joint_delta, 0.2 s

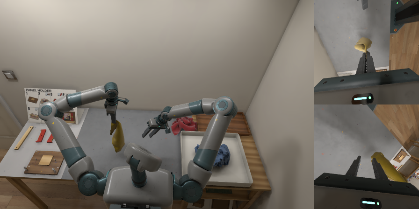R joints 133 26 -128 124 -51 31 46, 473 5 234, 0 49 -87, -38 81 45, 46. L joints 122 42 -91 113 -61 104 -16, 482 215 359, 0 8 -100, -100 -1 0, 3. Torso joints 651. Base. Camera -355 -85 1349, 71 2 -70, 5 -100 2

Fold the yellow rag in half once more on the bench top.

R439587519523457470389500 L515491503481512507495503 B500500500
